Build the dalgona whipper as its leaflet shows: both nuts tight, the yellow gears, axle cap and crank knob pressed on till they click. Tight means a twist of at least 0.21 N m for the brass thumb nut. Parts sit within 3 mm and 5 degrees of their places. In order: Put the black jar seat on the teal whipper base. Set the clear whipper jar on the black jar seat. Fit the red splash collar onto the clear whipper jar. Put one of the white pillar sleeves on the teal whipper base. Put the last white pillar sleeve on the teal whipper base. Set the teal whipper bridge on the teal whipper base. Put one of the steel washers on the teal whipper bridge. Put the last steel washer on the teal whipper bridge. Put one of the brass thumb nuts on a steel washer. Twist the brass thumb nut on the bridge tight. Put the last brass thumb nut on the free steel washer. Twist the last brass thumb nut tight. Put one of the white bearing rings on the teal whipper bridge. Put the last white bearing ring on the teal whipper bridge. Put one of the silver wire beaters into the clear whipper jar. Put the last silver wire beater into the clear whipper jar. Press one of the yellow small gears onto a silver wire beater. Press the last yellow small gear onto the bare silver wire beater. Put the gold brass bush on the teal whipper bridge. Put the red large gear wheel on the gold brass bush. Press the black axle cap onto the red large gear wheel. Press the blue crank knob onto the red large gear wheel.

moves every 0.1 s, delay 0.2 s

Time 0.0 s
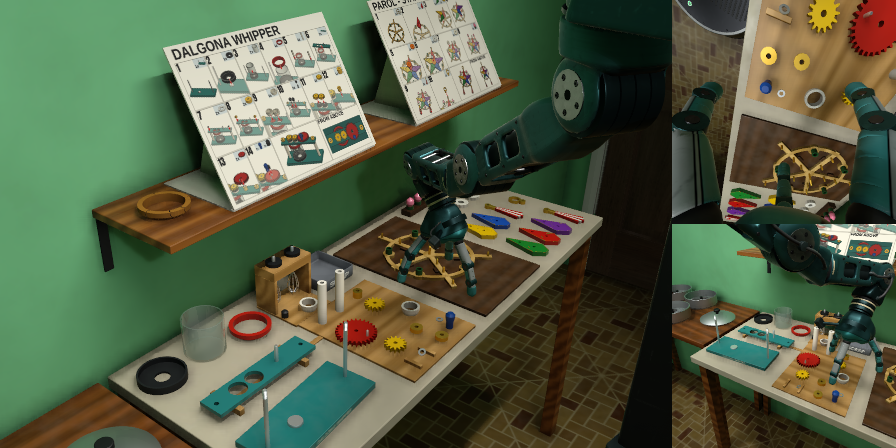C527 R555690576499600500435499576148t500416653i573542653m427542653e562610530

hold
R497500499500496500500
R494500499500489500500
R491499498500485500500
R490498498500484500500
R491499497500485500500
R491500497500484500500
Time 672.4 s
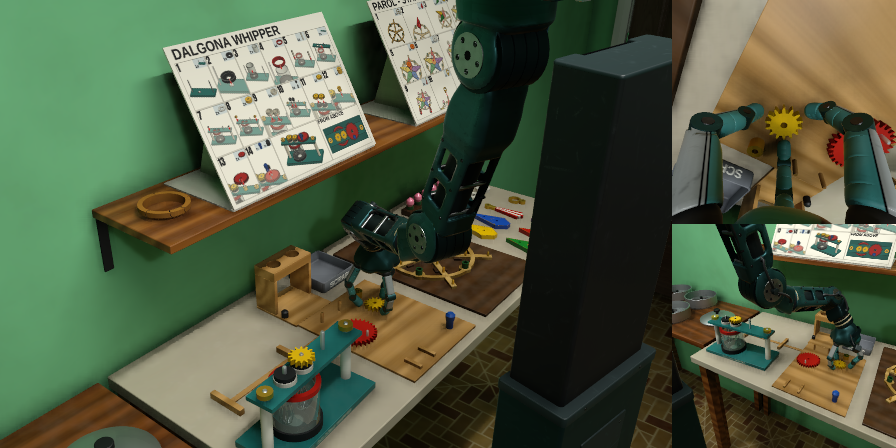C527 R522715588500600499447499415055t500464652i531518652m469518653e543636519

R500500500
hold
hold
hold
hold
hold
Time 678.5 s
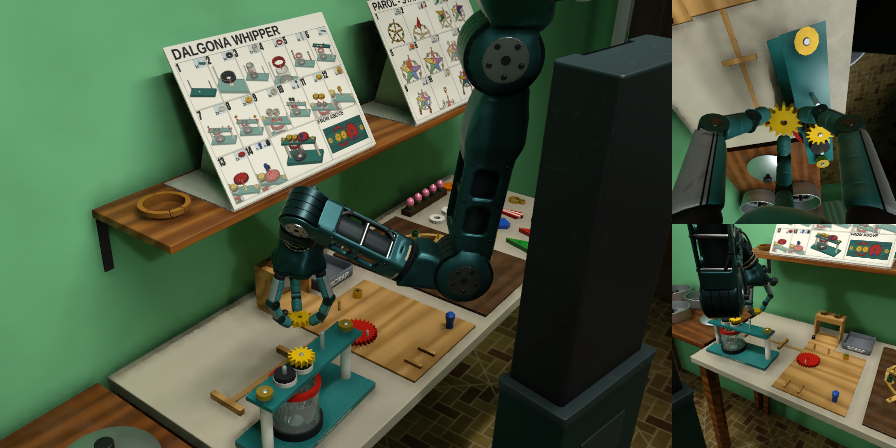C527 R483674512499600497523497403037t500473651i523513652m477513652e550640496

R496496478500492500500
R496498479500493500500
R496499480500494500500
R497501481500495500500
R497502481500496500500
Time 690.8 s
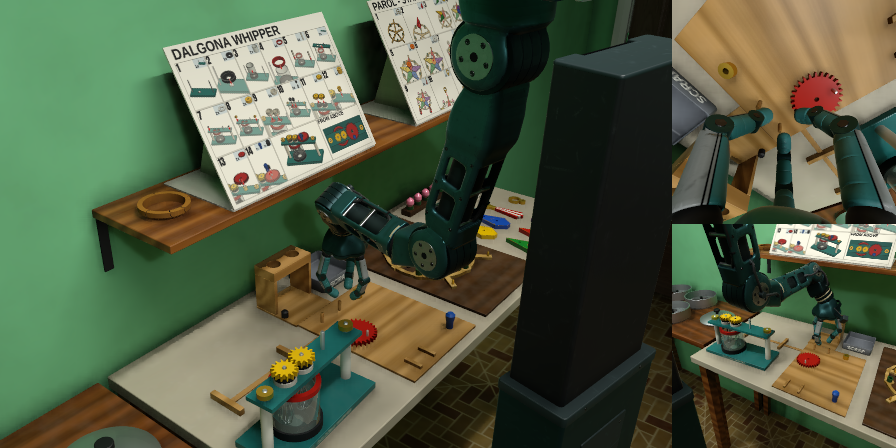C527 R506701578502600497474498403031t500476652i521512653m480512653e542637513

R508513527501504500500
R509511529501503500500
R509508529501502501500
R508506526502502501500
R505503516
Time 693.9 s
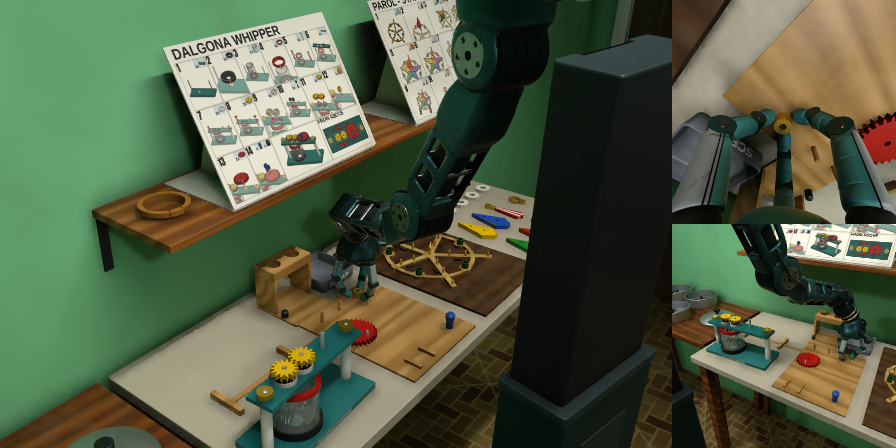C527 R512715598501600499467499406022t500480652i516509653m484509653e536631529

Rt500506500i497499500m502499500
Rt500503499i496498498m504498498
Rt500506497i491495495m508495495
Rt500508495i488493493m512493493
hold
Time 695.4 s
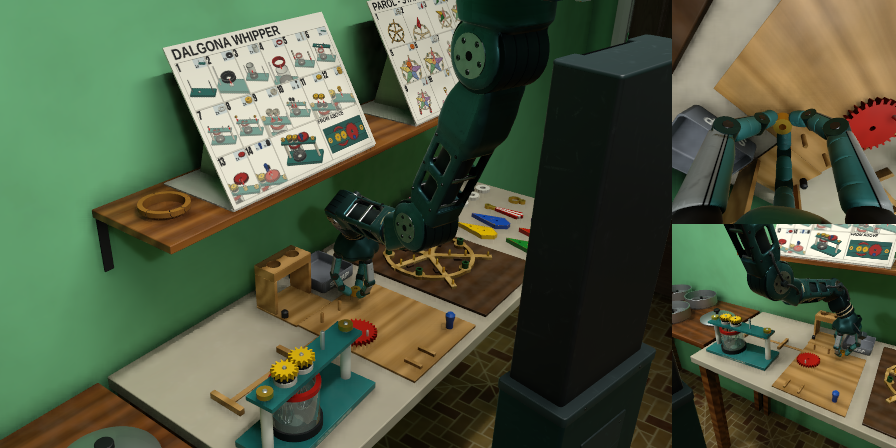C527 R510710591500600500463500407016t500482652i513508652m487508652e539634522

R498484479499494500500
R498483477499492501500
R498484476500491501500
R497484475500490500500
R497482475500488500500
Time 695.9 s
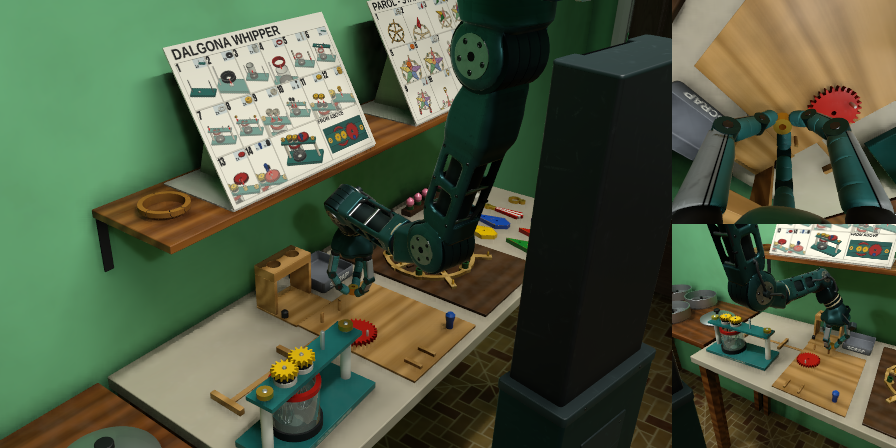C527 R509701579499600500473500404016t500482652i513508652m487508652e545638510

R497481475499487500500
R498482474499487500500
R497482473500486500500
R497482472500486500500
R496483473499485500500
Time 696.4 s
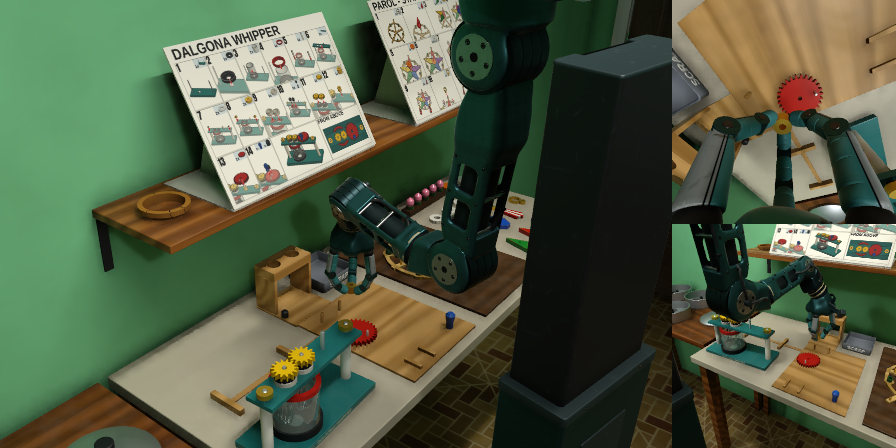C527 R507691565500600500497500400016t500482652i513508652m487508652e552640500

R495484474499485500500
R495485473499485500500
R495485472500485500500
R496485472500486500500
R495485472499486500500
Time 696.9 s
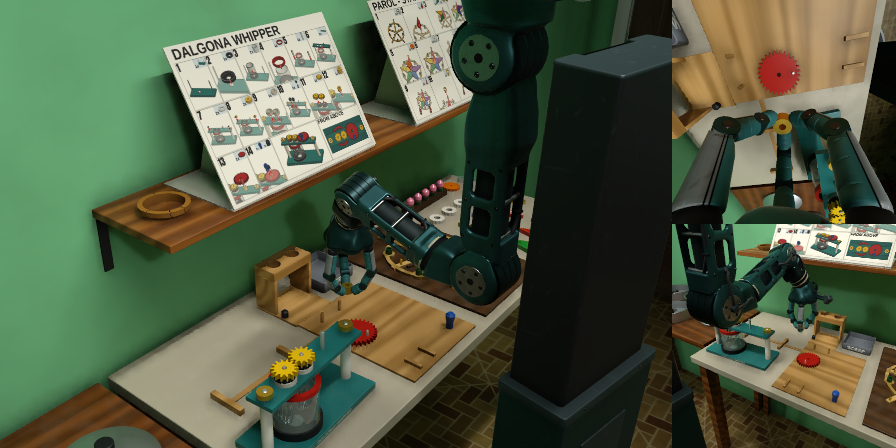C527 R505682550500600500525500403016t500482652i513508652m487508652e560640493

R493486473499486500500
R492488473499486500500
R492490473499486500500
R493491475499487500500t500509496i490494494m509494495
R494491477499487500500
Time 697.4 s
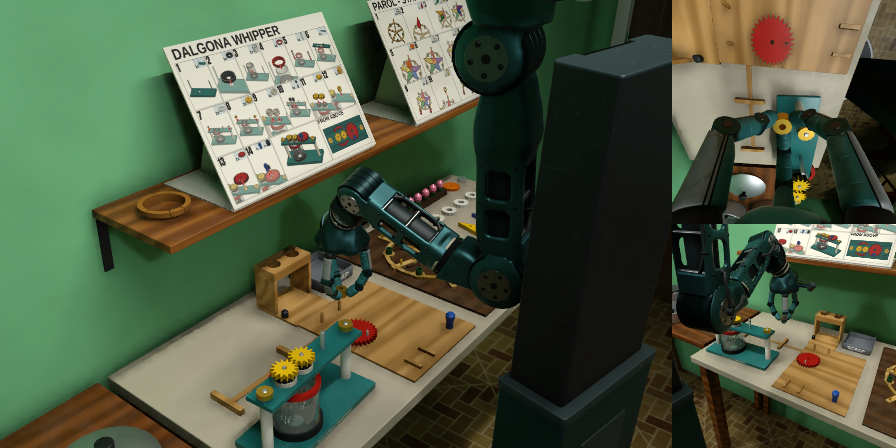C527 R502675535501600500550500413016t500482652i513508652m487508652e566639491

R495493478499488500500
R495494478500488500500
R494496479500488500500
R494497480499489500500
R494498481499489500500
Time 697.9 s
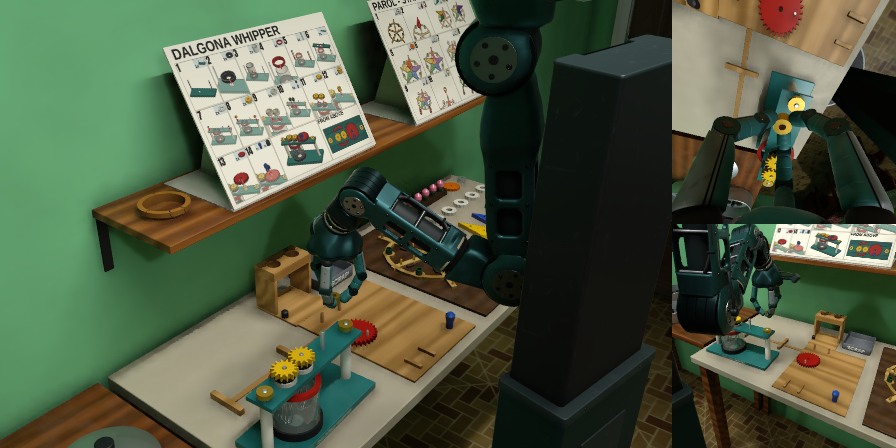C527 R499672523501600501569500427016t500482652i513508652m486508652e569638492

R494500481499489500500
R494502482499490500500
R495503483500490500500
R496505485500490500500
R497506487500490501500
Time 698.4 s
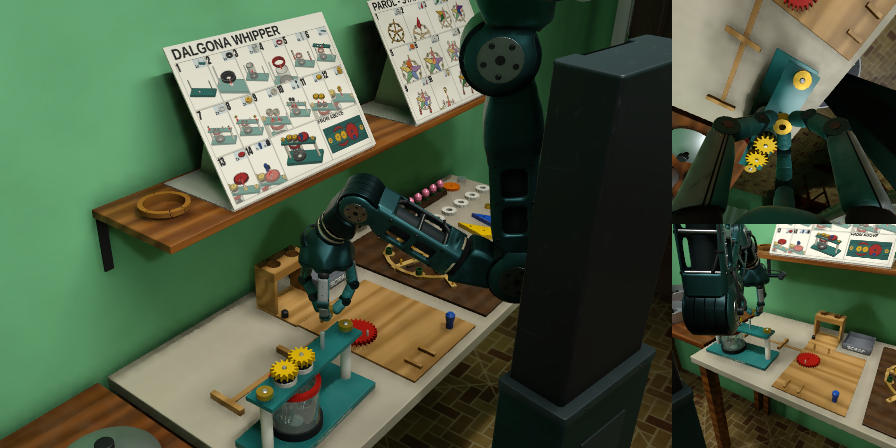C527 R496672513501600500582499442016t500482652i513508652m486508652e571638494

R499506492
R500505497499498500500i490494495m509493496
R500503500m509493496
Rm509493495
Rm509493495
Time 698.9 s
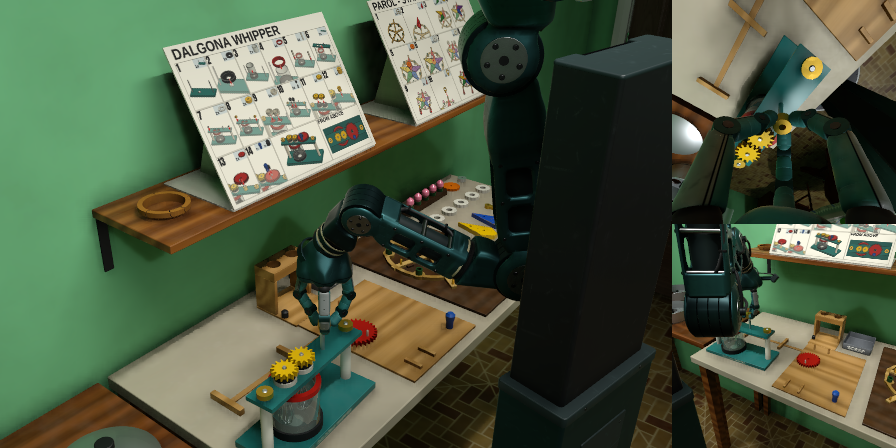C527 R495675509501600500587499450016t500482652i513508652m486508652e572638495

Rm509493495
Rm509493495
R499500500m509493495
R498501500m509493495
R498502501m509493495
R498502501499500500500m509493495
R499502501m509493495
Rm509493495
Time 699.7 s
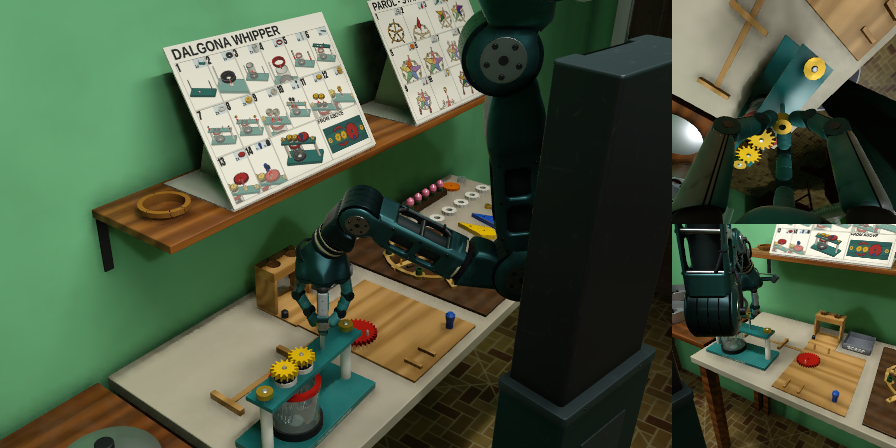C527 R494675510501600500587499450016t500482652i513508652m486508652e572638495

R500502500m509493495
Rm509493495
R500502499i491494495m509493495
Ri491494495m509493495
R500501500i491494495m509493495
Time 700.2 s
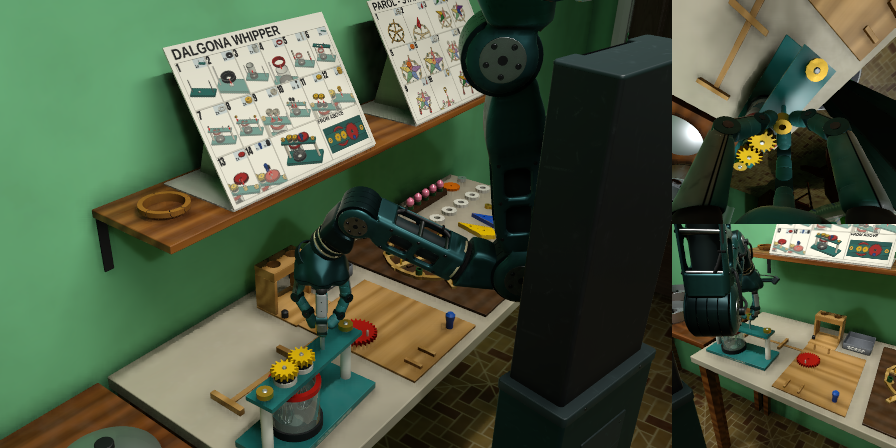C527 R494676510501600499587499450016t500482652i513508652m486508652e572638495

R501501500i491494495m509493495
R501502500i491494495m509493495
R500502500i491494495m509493495
R499502500i491494495m509493495
R500502500i491494495m509492495
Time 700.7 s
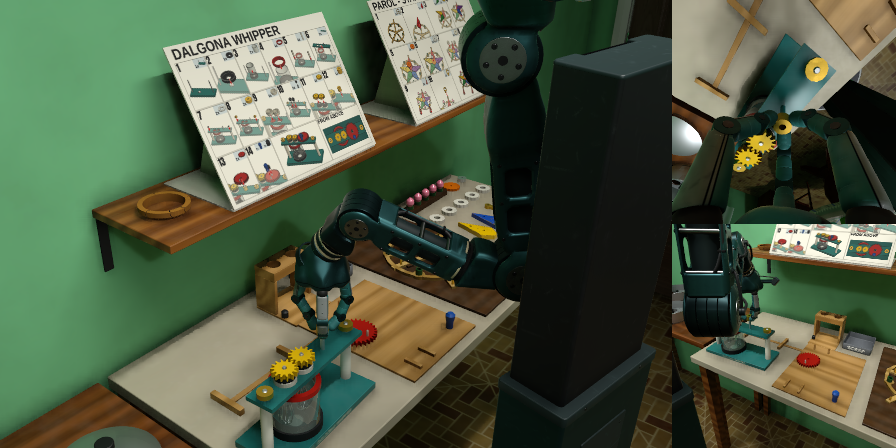C527 R494677510501600499587499450016t500482652i513508652m486508652e572638495

R500502500i491494495m509492494
R500503501i491494495m509492494
R500504500i491494495m509492495
R500504500i491494495m509492495
R499504500i491494495m509492495
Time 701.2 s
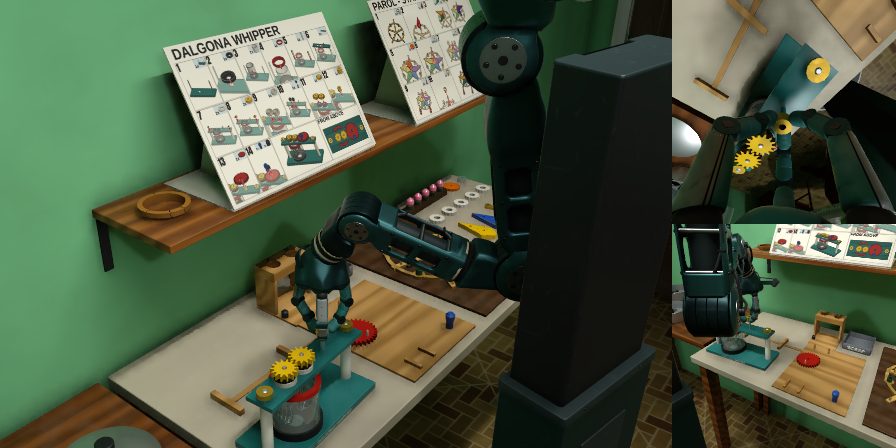C527 R494679510501600499587498450016t500482652i513508652m487508652e573638495

R500504501i491494495m509492495
R500504501i491494495m509492495
R500505500i491494495m509492494
R499505500i491494495m509492494
R499504500i491494495m509492494
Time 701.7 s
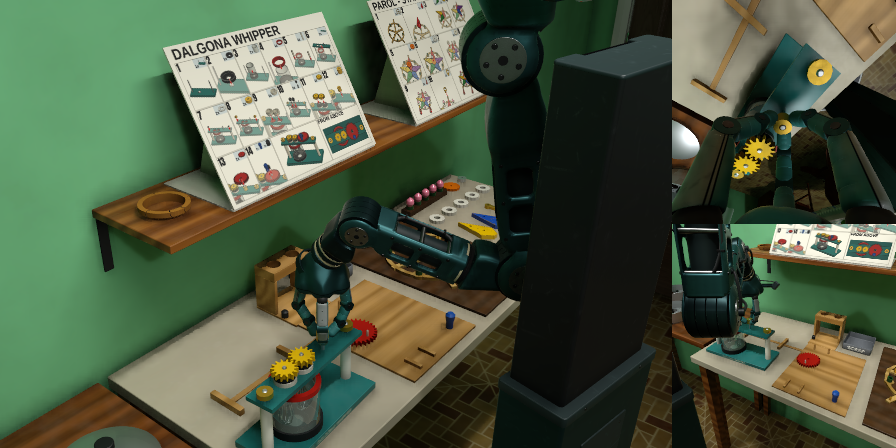C527 R494681510501600499587499450016t500483652i513508652m486508652e573638494

R499504500i491494495m509492495
R500504501i491494495m509492495
R500505501i491494495m509492495
R499505500i491494495m509492495
R499504500i491494495m509492494
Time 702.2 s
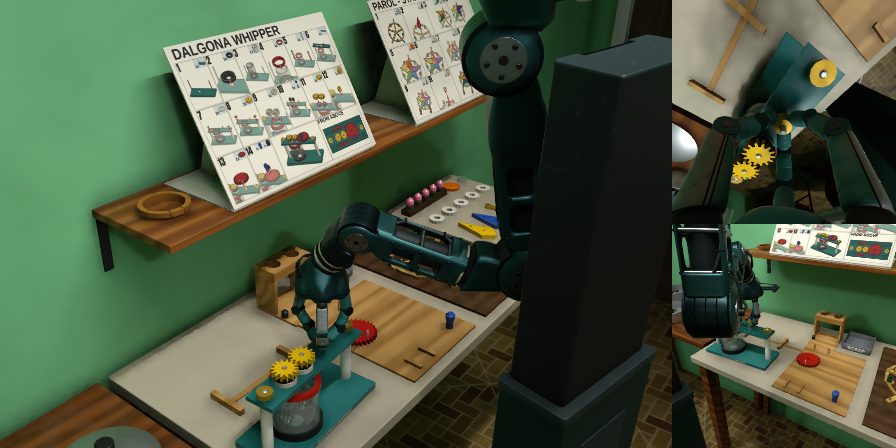C527 R494683510501600499587499450016t500483652i514508652m486508652e574638494

R500502500i491494495m509492494
R500502500i491494495m509492494
R499502500i491494495m509492495
R499502500i491494495m509492495
R500501500i491494495m509492495
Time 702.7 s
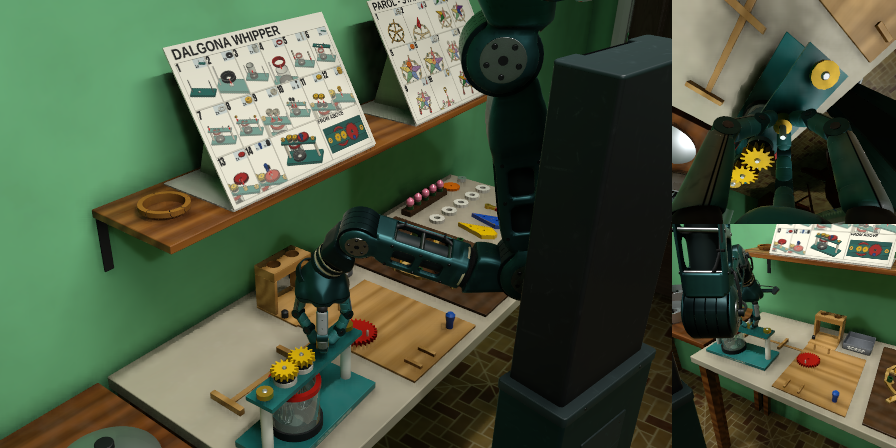C527 R494685510501600499587499450016t500483652i514508652m486508652e574638494

R500501500i490494495m509492495
R500502500m509492495
Rm509492495
Rm509492495
Rm508493495
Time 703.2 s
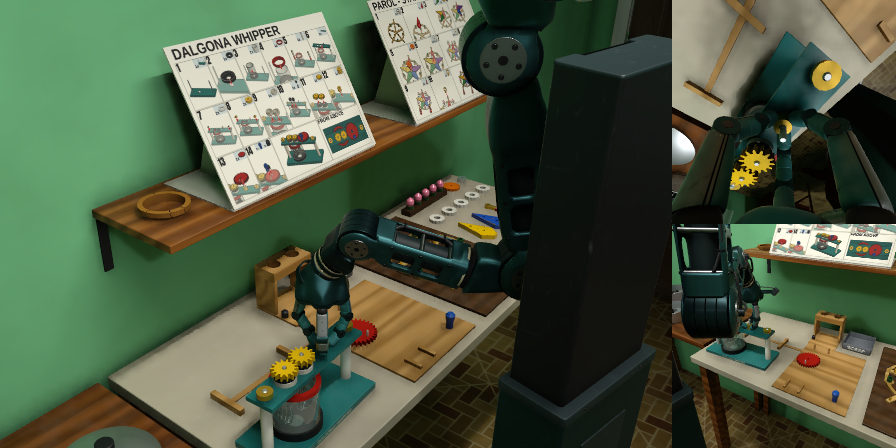C527 R494686510501600499587499450013t500484652i512507652m487507652e574638494

Rm508493495
Rt500506498i494496497m506495497
Rt500502499i498499499m502498499
Rt500499500i501500500m499500500
Rt500498500i502501500m498501500
Rt500497500i503501500m497501500
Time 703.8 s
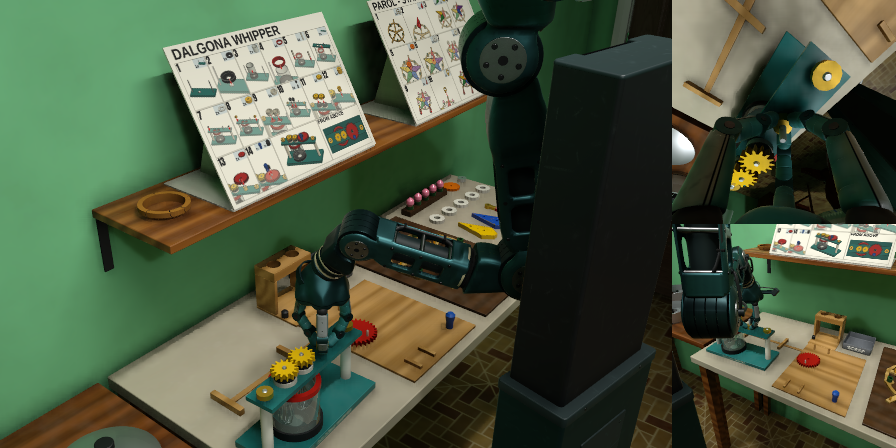C527 R494686510501600499587499450013t500484652i512507651m488507651e574638494

Rt500497500i503502500m497502500
Rt500495500i506503500m495503500
Ri505503501m495503501
Rt500497501
Ri502501501
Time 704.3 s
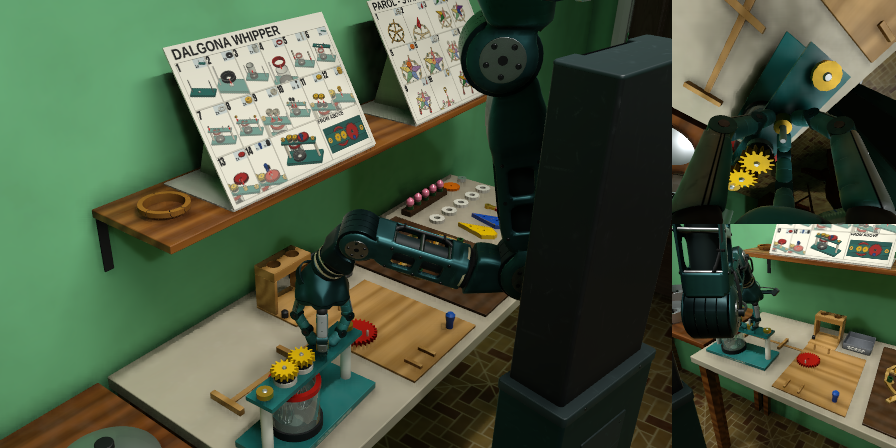C527 R494686510501600499587499450025t500478652i518510652m483510652e574638494

hold
R500497500i501501500m499501500
R500493500
R499487500
R499482501
R500479501
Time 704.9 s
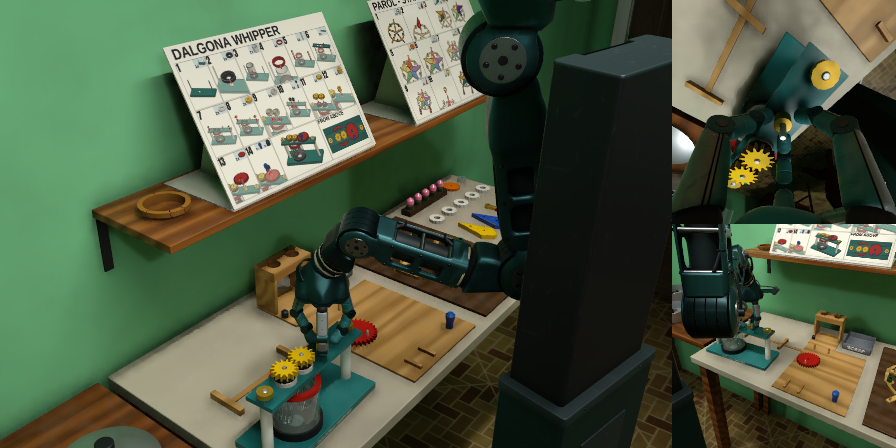C527 R494684510501600499587499450030t500477653i520511652m480511652e574638494

R501480501
R501488500
R500496500
hold
hold
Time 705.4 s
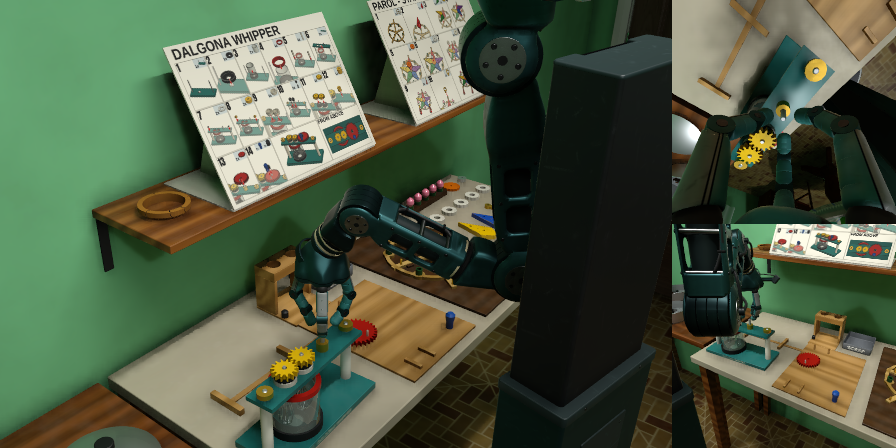C527 R494675510501600499587499450030t500477653i520512652m480512652e572638495

R501499502500502499500t500497500i503501500m498501500
R502498504500504499500
R502498507500506499500t500494500i506503500m494503500
R503498511501507499500t500498500i502501500m497501500
R503499514501509499500t500494500i506503500m494504500
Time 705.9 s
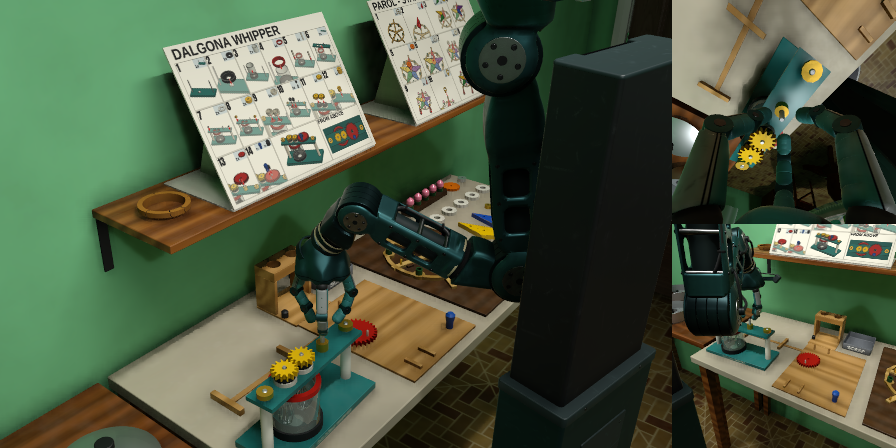C527 R495675512502600499584498446036t500473653i523513652m478513652e571638494

R502501516500511499500t500498500i502501500m498501500
R502501518500513499500t500493500i506504500m494504500
R501501520501514500500t500498500i502501500m498501500
R503502521501514500500t500493500i506504500m494504500
R505503523501515500500t500498500i502501500m498501500
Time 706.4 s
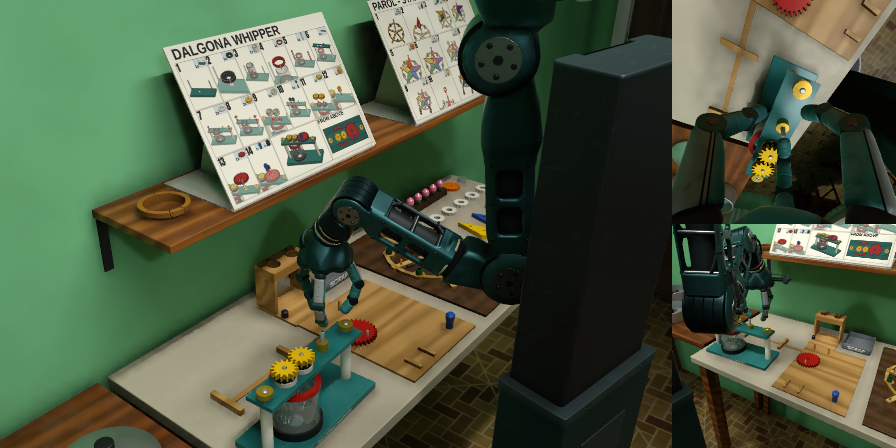C527 R496675521503600499570497429051t500466653i529517652m471517652e567639493

R505505523501515500500t500493500i506504500m494504500
R505507522501516500500t500498500i502501500m498501500
R505510521501516500500t500494500i506504500m494504500
R505513520501516500500t500498500i502501500m498501500
R505515520501516500500t500493500i506504500m494504500
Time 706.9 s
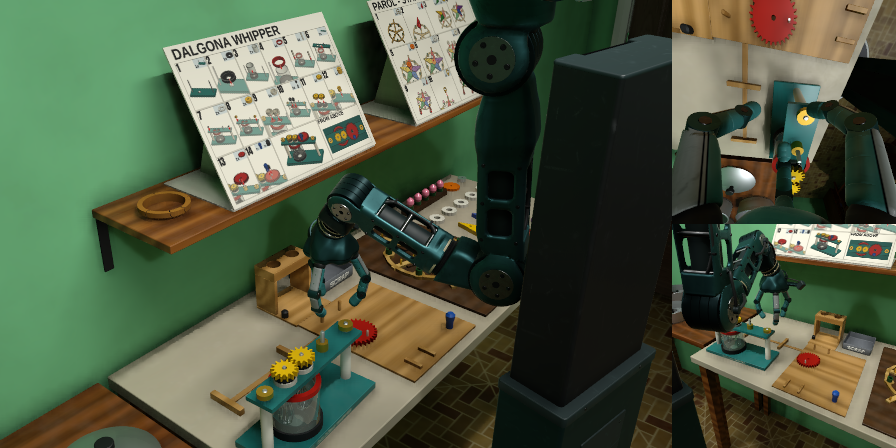C527 R499678533502600499547498412064t500460653i535520652m466520652e564639493

R506516520501515500500t500498500i502501500m498501500
R508517519501515501500t500494500i506503500m494503500
R509518518501515501500t500498500i502501500m498501500
R510520518500514500500t500493500i506504500m494504500
R509521517500513500500t500490500i509505500m491505500
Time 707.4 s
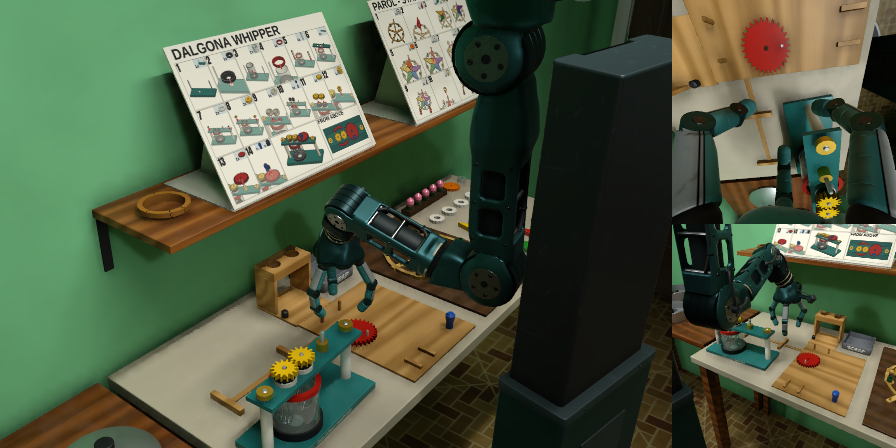C527 R502687543501600499519499402077t500453653i541523652m460523652e561639493

R508521517501512500500
R507521516501511500500
R507521515501510500500
R507521515501509500500
R507520515500507500500
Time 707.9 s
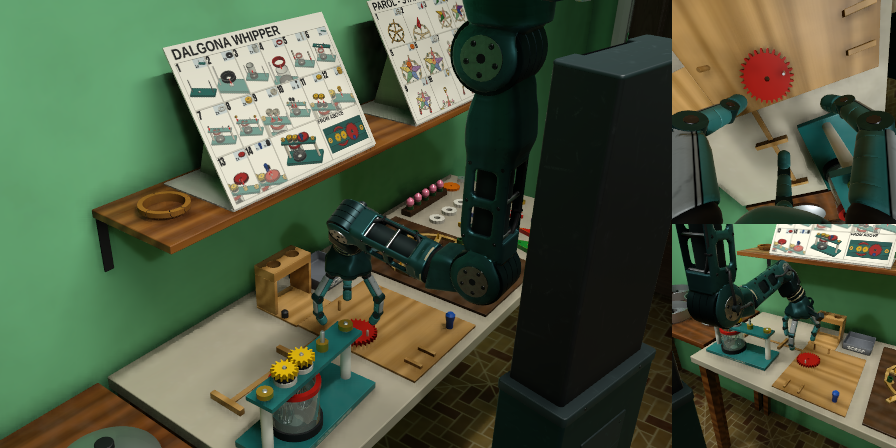C527 R507699552501600499497499400097t500443653i549528653m451528653e558640494

R508519515500506500500
R507517515501506500500
R505514514502504500500
R503508508501502499500
hold
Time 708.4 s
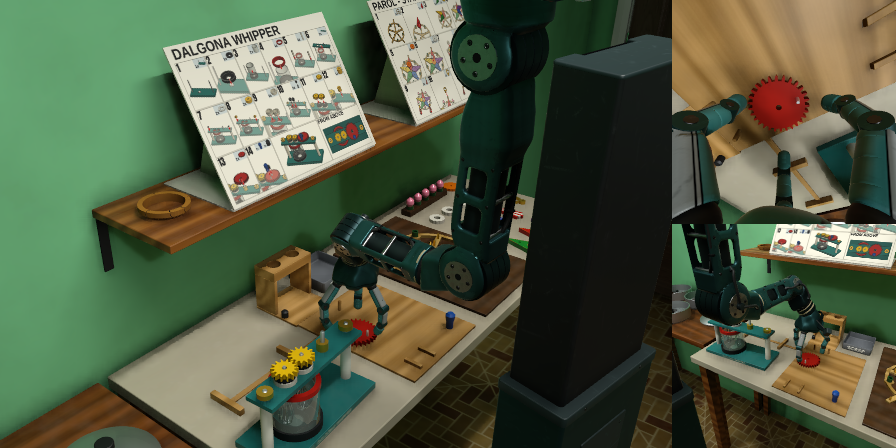C527 R510709560500600499486499401097t500443653i549528652m451528652e554640498

R500500500
hold
hold
R500503500
R500505500500500501500
R500506500
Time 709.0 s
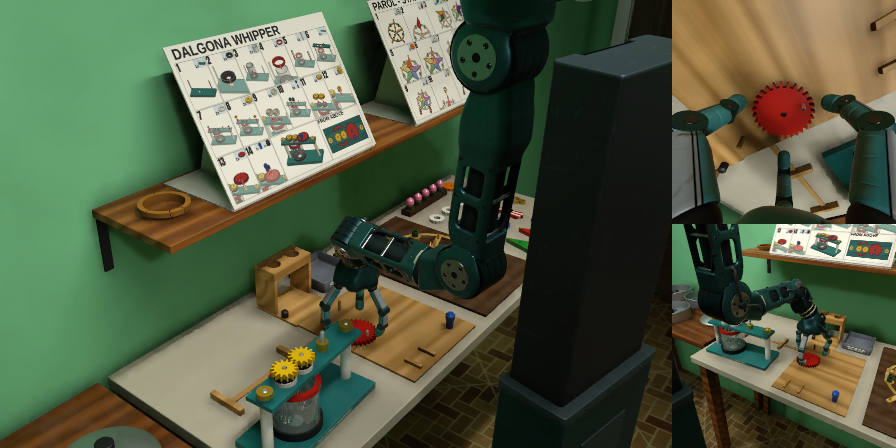C527 R510710561501600499485500401097t500443653i549528652m451528652e554640498

R501506500
R501505500
R500504500
R499503500
R499503500
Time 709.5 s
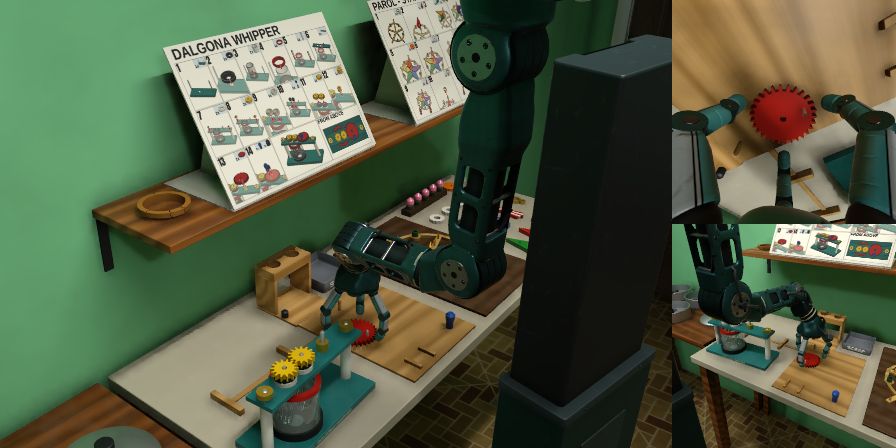C527 R511713561500600499485499401097t500443653i549528652m451528652e553640498

R500504500
R501504500
hold
R500501500
hold
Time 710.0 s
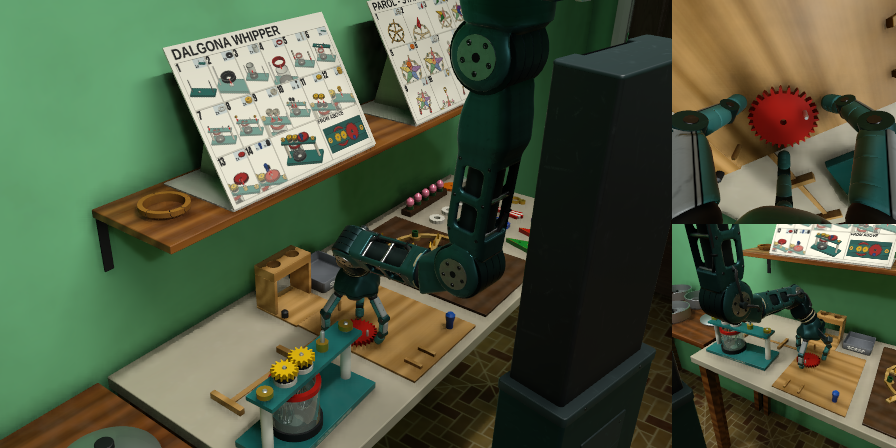C527 R511715561500600499485499401097t500443653i549528652m451528652e553640499

R499501500
hold
R500501500
hold
R500501500
R500502500
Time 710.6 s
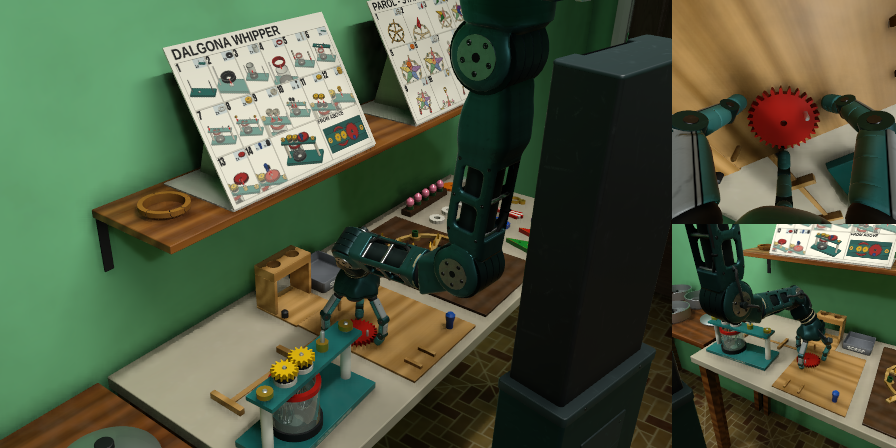C527 R510715561500600499485499401097t500443653i549528652m451528652e553640499

hold
R500501499
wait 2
Rt500501500i499499500m501499500
Rt500505500i496497500m504498500
hold
R500501500i495497500m504497500
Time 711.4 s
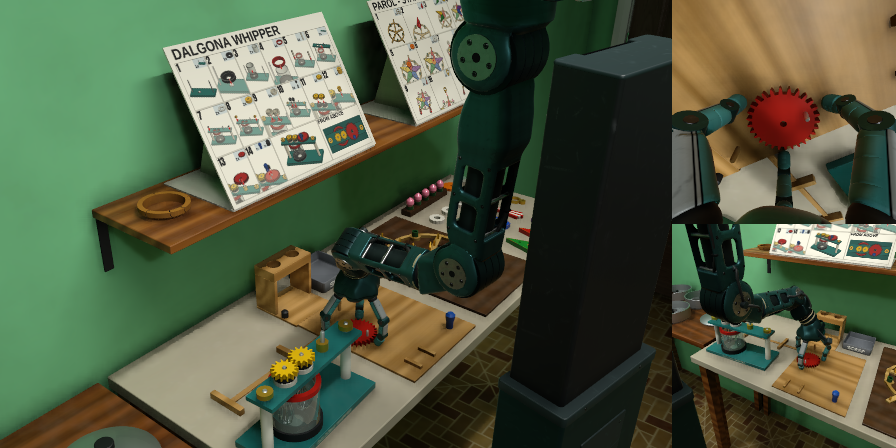C527 R510716561500600499485499401095t500444653i549528652m451528652e553640499

Rt500504499i495497500m504497500
Rt500504499m504497500
Rt500505500i495497500m504497500
Rt500499500i499500500m504497500
Rt500500501m501500500
Rt500504500i494497500m505497500
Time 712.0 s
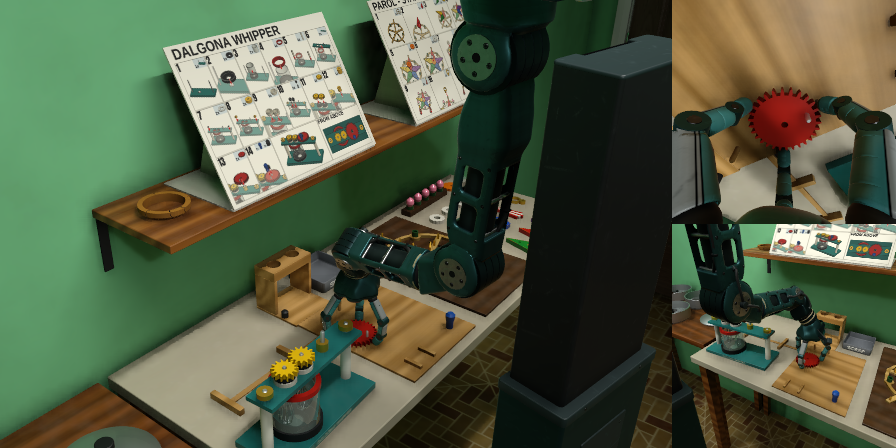C527 R510716561500600499485499401086t500450653i546526652m456525652e553640499

Rt500509499i489494499m510494499
Rt500512498i485491498m514492498
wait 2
R500499500
R500498500
R500497500t500509499
R500496500
R500495500
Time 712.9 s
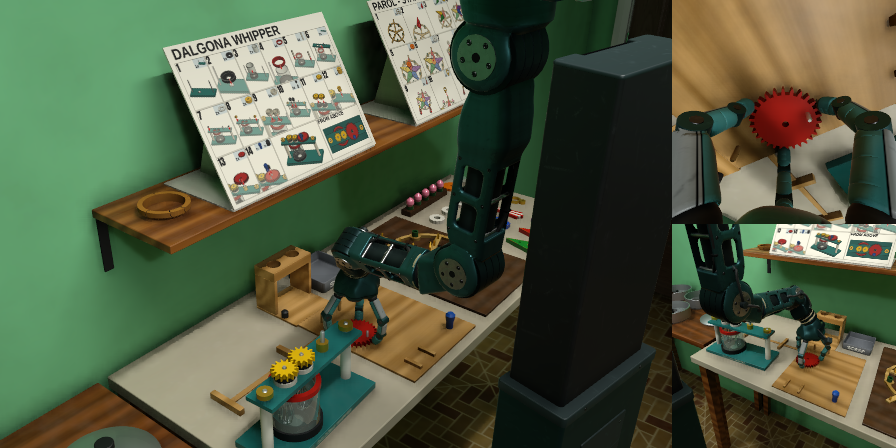C527 R510715561500600499485499401081t500453652i544525652m458524652e553640499

R500495499t500511498i488494499m517491497
R500496500
R500498500i488494498m515492497
hold
hold
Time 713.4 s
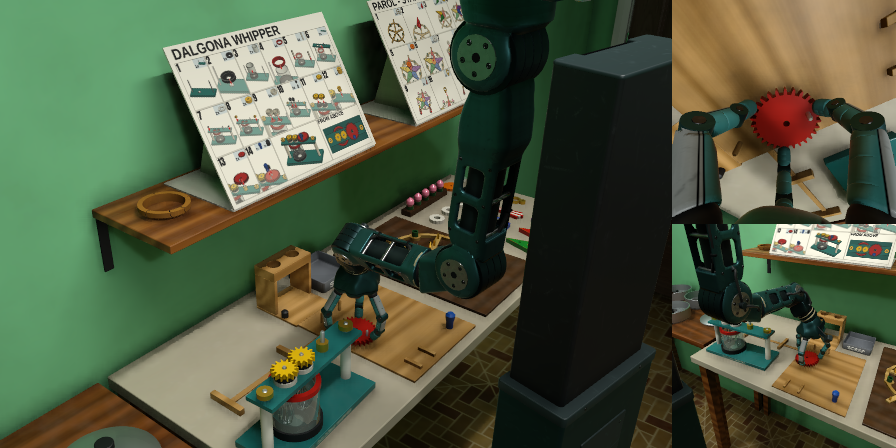C527 R510713561500600499485499401075t500455652i540523652m459524652e554640498

R500501500
R500503500i488494497
R500503501i488495497
R500503501i487495497
Ri487495497
R501502500
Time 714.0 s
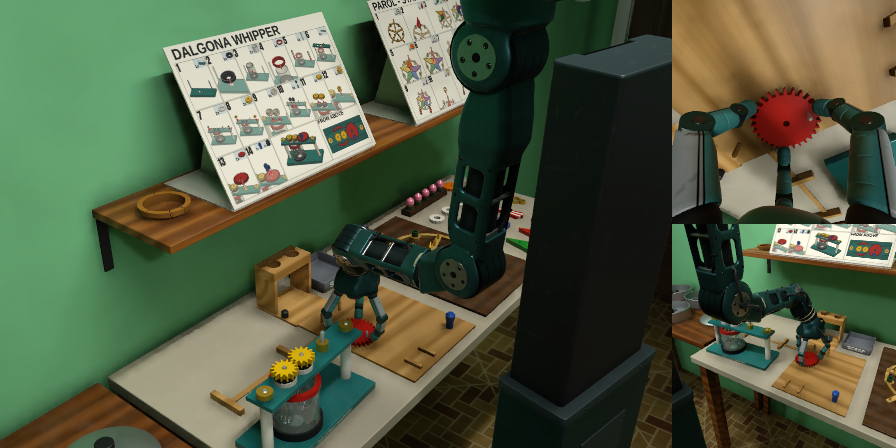C527 R510714561500600499485499401075t500455652i540523652m459524652e553640499

hold
hold
R500500500
hold
hold
R500500500
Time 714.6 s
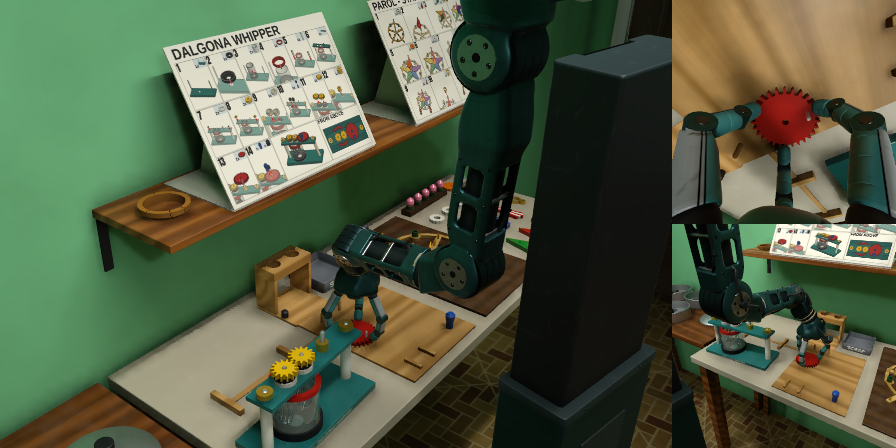C527 R510714561500600499485499401070t500461651i539523652m461523652e553640499

hold
Rt500501500i492495499m509495499
Rt500493501i500500501m501500500
Rt500486501i507504500m493504500
Rt500486501i509505500m491505500
Ri509505500
Ri504502500
